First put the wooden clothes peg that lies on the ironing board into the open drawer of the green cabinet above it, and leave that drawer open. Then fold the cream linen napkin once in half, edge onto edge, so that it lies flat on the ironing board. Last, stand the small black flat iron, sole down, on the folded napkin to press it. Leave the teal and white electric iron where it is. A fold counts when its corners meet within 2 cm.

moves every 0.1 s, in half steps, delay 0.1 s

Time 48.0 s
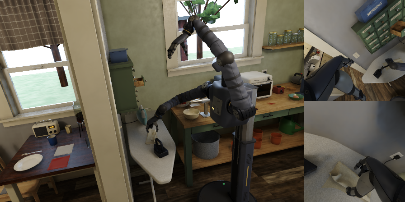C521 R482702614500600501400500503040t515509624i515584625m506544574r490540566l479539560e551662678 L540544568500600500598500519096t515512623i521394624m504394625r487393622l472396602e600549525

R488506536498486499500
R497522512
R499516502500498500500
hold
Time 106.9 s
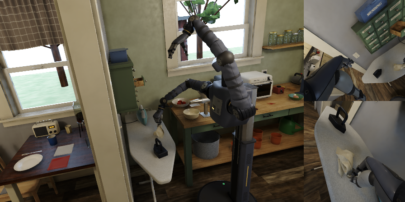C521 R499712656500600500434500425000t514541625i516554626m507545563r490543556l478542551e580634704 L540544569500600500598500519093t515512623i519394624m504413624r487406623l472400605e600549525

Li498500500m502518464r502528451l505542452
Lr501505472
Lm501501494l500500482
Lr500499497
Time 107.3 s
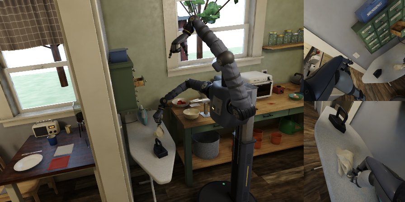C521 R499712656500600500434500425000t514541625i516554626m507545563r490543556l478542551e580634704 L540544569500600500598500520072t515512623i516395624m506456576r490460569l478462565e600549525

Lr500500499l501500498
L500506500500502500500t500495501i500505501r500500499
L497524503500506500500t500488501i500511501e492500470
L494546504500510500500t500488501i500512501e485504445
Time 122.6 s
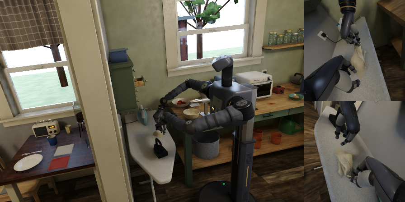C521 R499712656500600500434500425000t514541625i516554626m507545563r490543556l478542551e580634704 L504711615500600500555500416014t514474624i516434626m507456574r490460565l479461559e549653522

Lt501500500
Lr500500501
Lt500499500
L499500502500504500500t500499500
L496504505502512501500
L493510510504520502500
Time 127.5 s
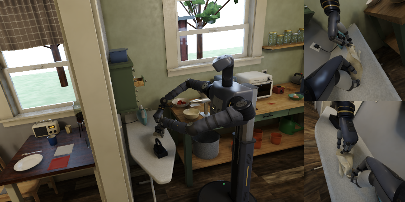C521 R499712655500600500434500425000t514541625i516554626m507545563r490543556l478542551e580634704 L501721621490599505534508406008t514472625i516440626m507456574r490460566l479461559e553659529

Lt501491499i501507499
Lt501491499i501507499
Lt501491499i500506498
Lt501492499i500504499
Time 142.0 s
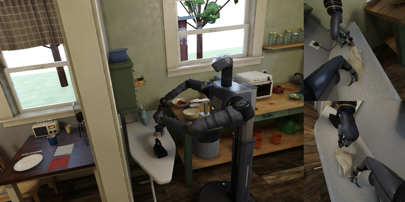C521 R499712656500600500434500425000t514541625i516554626m507545563r490543556l478542551e580634704 L501717618493600501536504407000t513460625i517451625m506455562r490457556l478458551e551657526

Lt502493498i500501500m500501502r500500502l501501502
Lt502494498m500501505r500501504l501502503
L500500500t502495498i501501500m500501506r500501505l501502504
Li501502499m500501505r500501504l500501504
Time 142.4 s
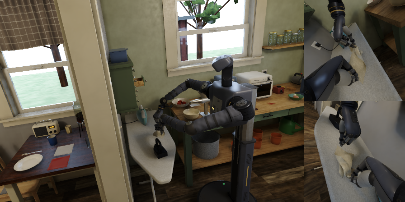C521 R499712656500600500434500425000t514541625i516554626m507545563r490543556l478542551e580634704 L501714617493600501536504407000t513460625i517449626m506456564r490458558l479459552e550655525

Lm500500504r500501503
Lt501495498i500501499r500501502l500500502
Lt501497499i500497501m500500503r500501502l501500502
Lt501497499m500500503r500500503l501501502
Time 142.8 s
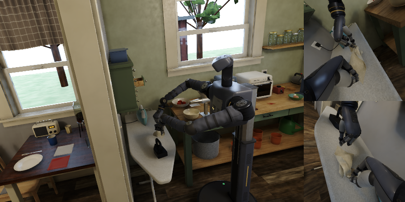C521 R499712656500600500434500425000t514541625i516554626m507545563r490543556l478542551e580634704 L501714617493600501536504407000t514461625i518451625m506456570r490459562l478460556e550655525

Ll500501502
Lt501493498i500503499m500500501r500500501l500500501
Lt502491497i501506497m500500499r500500499l500500499
L500500500502502501500t501498499i500500499l500500499
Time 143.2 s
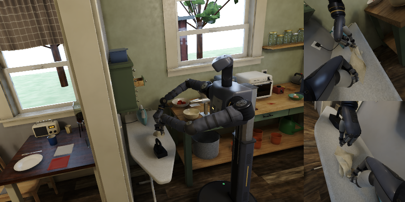C521 R499712656500600500434500425000t514541625i516554626m507545563r490543556l478542551e580634704 L501714617493600501536504407000t514460625i518448626m506456573r490459565l479461559e550655525

L499502502504504500500t501512500i498483502m500500501r500500501l500500501
L498502504506506501500t501522500i498474501
L498502505507506503500t501521499i498474500m500500502
L498502505509508504500t500514500
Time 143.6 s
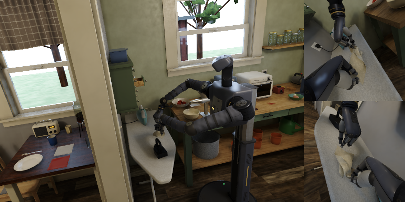C521 R499712656500600500434500425000t514541625i516554626m507545563r490543556l478542551e580634704 L501715618493600504533506406007t515469625i516438628m506456573r491460565l479461559e551656525

L498504505512510503500t500505500i499494499
L496504505512510503500t500501500
L496504505510508502500
L498502505510506502500
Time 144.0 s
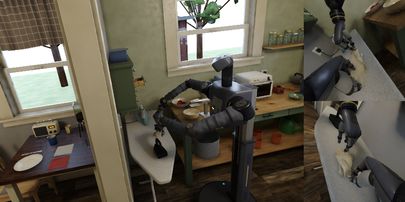C521 R499712656500600500434500425000t514541625i516554626m507545563r490543556l478542551e580634704 L500715620491599512526514405028t515483624i515423626m506456574r490460566l479461559e552660525

L500502504507506503500i500501499
L499500502505506502500t500499500
L499500502
hold
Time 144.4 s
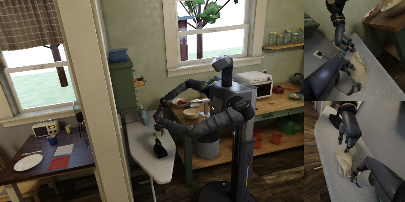C521 R499712656500600500434500425000t514541625i516554626m507545563r490543556l478542551e580634704 L500715621490598518522520404027t515482624i515424625m506456574r490460566l479461559e553662525

hold
hold
L500508500
L500516500
L501520503e504504506
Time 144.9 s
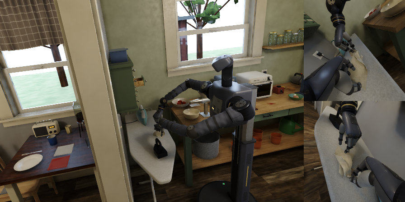C521 R499712656500600500434500425000t514541625i516554626m507545563r490543556l478542551e580634704 L499716621490598519521520404026t515481624i515424625m506456574r490460566l479461559e553663525

L501518503
L500516500
L500514500
R502500496 L502508495
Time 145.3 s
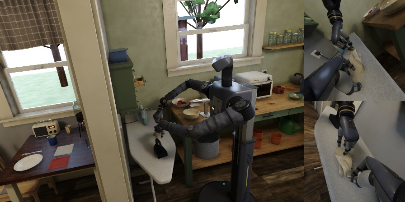C521 R499712656500600500434500425000t514541625i516554626m507545563r490543556l478542551e580634704 L499720621490598519521520404026t515481624i515424625m506456574r490460566l479461559e554664527

R503500493 L505508485
R502502490 L505508480
R502500490 L505506480t501504501
R502500490 L505506478t501507501
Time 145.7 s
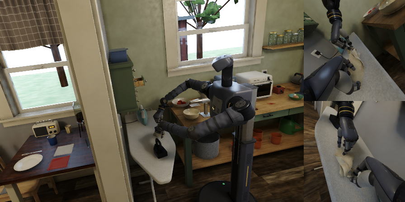C521 R499712655500600500434500425000t514541625i516554626m507545563r490543556l478542551e580634704 L500721619490598519521520404021t514477623i515424625m506456574r490460566l479461559e554665524

R502500490 L505506478t501508501
R501500492 L505506478t501509501
R501500494 L504506482t501510501
R500500496 L502506486
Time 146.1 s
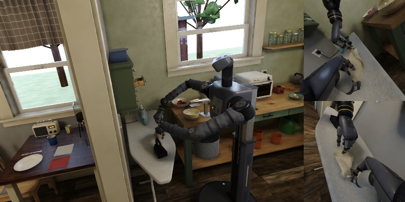C521 R500712653500600500434500425000t514541625i516554626m507545563r490543556l478542551e580634704 L501721616490598519521521404022t515478624i515424625m506456574r490460566l479461559e554665520

L501506492t501510501
Lt500510501
Lt500510501
Lt500510501
Lt500510501
Lt500510501
Lt500510501
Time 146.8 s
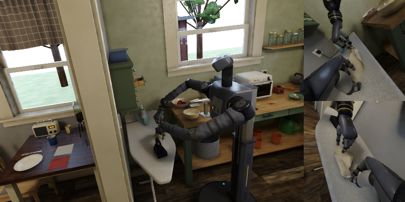C521 R500712652500600500434500425000t514541625i516554626m507545563r490543556l478542551e580634704 L502720615490598519521521404026t515481624i515424625m506456574r490460566l479461559e554665518

hold
hold
hold
Lt500509501
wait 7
Lt500509500
hold
L499512497495500498500
L498514499488500497500
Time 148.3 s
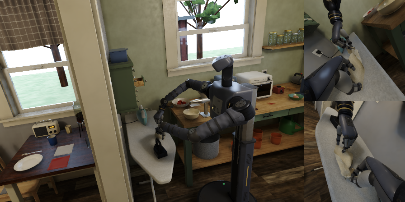C521 R500712652500600500434500425000t514541625i516554626m507545563r490543556l478542551e580634704 L502720615490598518521520404027t515482625i515424625m506456574r490460566l479461559e554665518

L498516499484500497500
L498516499482500496500t500505500
R498500499 L498516499482498496500t500497500i500504500m500500499
L498516499485498495500t501491499i501509499m500500497r500500497l500500497
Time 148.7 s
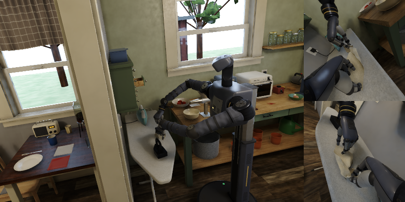C521 R500712652500600500434500425000t514541625i516554626m507545563r490543556l478542551e580634704 L501721616493600507522508403027t515483624i515425625m506456574r490460566l479461559e553662524

L497514497490500498500t501490499i501509499l501500497
Lm500500497
L498510499t500494499i500501500m500500497r499500497l501499498
Lt500496500m500500497l500500498
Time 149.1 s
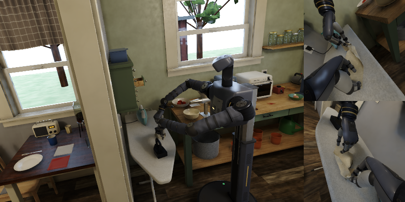C521 R500712652500600500434500425000t514541625i516554626m507545563r490543556l478542551e580634704 L501722615494600500522502403019t515478624i516433624m506456571r491460563l479461556e552659528

Lt500497500i499498501m500500497l500499498
Lm500500499r500499499
Lm500500501r500499501l500500501
Lm500500502
Lt500496500i500501500m500500503r500500502l500501502
Lt500491499i500505499m500500501r500500501
Lt500488498i501508498m500500497r500499498l500499498
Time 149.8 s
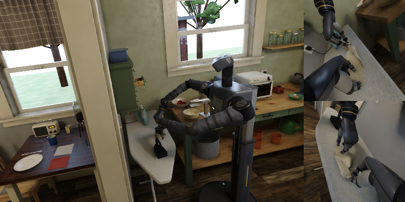C521 R500712652500600500434500425000t514541625i516554626m507545563r490543556l478542551e580634704 L501722615494600500522502402020t515479624i515431625m506456570r490459562l478460556e552659528

Lm500500497r500500497l501499498
Lt501490498i501505499m500500497r500500497l501499498
Lt501493499i500503500m500500497r500499497l501499498
Li500502500r500499497
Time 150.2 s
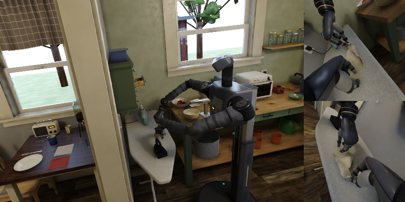C521 R500712652500600500434500425000t514541625i516554626m507545563r490543556l478542551e580634704 L501722615494600500522502402008t515470623i516439623m507457567r490459560l479460554e552659528

Lt501495500i500503500m500499497l500500498
Lt501494499r500499498l500499498
Lt501494499i500503499
Lt501493499i500503499m500499499
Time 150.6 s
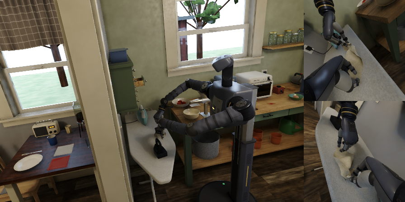C521 R500712652500600500434500425000t514541625i516554626m507545563r490543556l478542551e580634704 L501722615494600501522502402004t515468623i516442624m507456563r490458557l479459552e552659528

Li500503499
Li500502500
L500500500i500502500
Lt500497499
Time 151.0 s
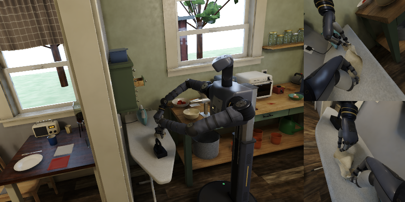C521 R500712652500600500434500425000t514541625i516554626m507545563r490543556l478542551e580634704 L501722615494600501522502402000t515463622i517445623m507455562r490457556l478458551e552660528

Lt500497500i500502500
Li500502500
Lt500498500
Lt500497499i500503499
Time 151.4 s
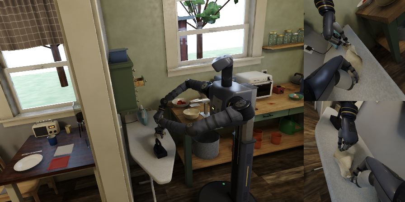C521 R500712652500600500434500425000t514541625i516554626m507545563r490543556l478542551e580634704 L501722615494600501522502403000t516460622i517446623m507455562r490457556l478458551e552660528

R500500500
hold
L500500500
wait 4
L500492500
L500484500
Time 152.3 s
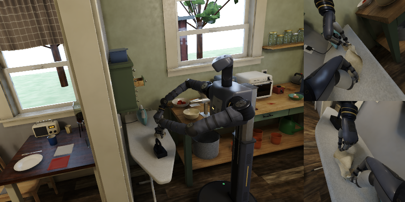C521 R500712652500600500434500425000t514541625i516554626m507545563r490543556l478542551e580634704 L501722615494600501522502403000t516459622i517447623m507455562r490457556l478458551e552660528

L500480500
L501480498
L501480498t499502503i499497503m500502512r500503510l501503509
L500482500
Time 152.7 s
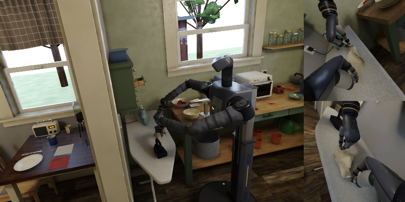C521 R500712652500600500434500425000t514541625i516554626m507545563r490543556l478542551e580634704 L501719615494600501522502403000t516459622i517447623m507455562r490457556l478458551e552658526

L500488500t500501502i500500502l500502507
Lt500496500i501505500
Lt501495498i501506498
Lt501491497i502510496m500500498r500499498l500500498
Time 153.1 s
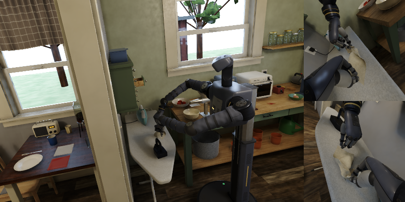C521 R500712652500600500434500425000t514541625i516554626m507545563r490543556l478542551e580634704 L501716615494600501522502403000t515460625i516445626m507457574r490460566l479461559e551657526

Lt501490497i502510496m500500497r500500497l501500497
Lt500495499i500505499m500500497r500500497
Lm500500497r500500497l501500497
Lt500498499i500502499l500500499
